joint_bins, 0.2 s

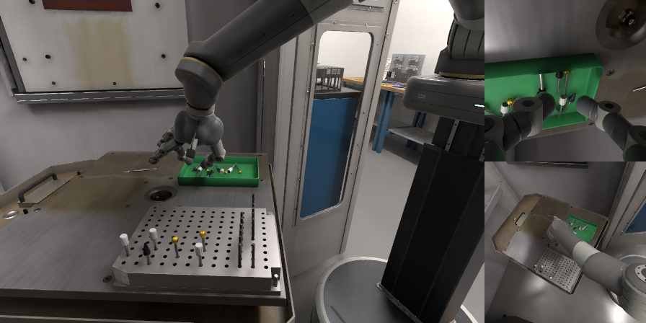R joints -22 72 -56 84 23 49 -14, 669 -266 77, -2 -49 -87, 88 -43 22, 21, tips 0 -23 176, 30 109 169, 0 22 178, -30 109 169. Torso joints 852. Base. Camera 806 362 359, -36 -84 -41, -92 40 0

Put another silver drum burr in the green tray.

134 108 141 128 136 135 110 41 128 128 128 128 134 123 128 128 128 128 135 123 128 128 128 128
